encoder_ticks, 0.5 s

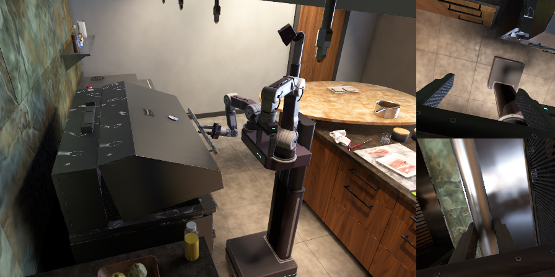R joints 78 86 112 96 107 -108, 360 -424 1157, 97 0 24, 24 0 -97, 29. L joints 35 -7 99 0 88 -35, 260 331 1408, 0 0 -100, 0 -100 0, 110. Torso joints 889. Camera 855 1370 2082, -26 -84 -47, -96 29 1
2940,3021,3326,3146,3261,815,29,2452,1964,3177,2048,3050,1644,110,889

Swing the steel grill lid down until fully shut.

2937,3035,3310,3152,3257,819,25,2449,1964,3176,2047,3051,1646,110,888
